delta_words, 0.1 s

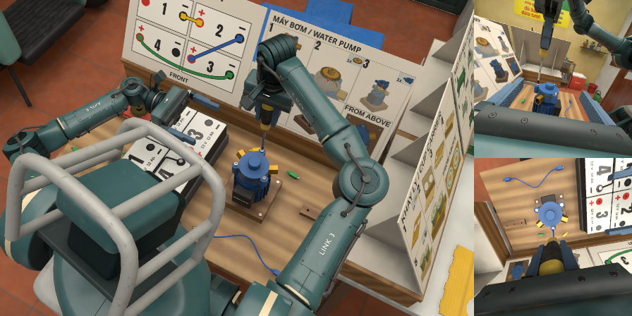R 97 846 633, 0 100 -1, -90 0 43, 29. L -56 920 666, 88 1 -47, -47 -1 -88, 110. Base. Camera 1163, 3 85 52, 100 -3 0

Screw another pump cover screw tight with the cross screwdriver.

R ccw 21 close 29 L right 0
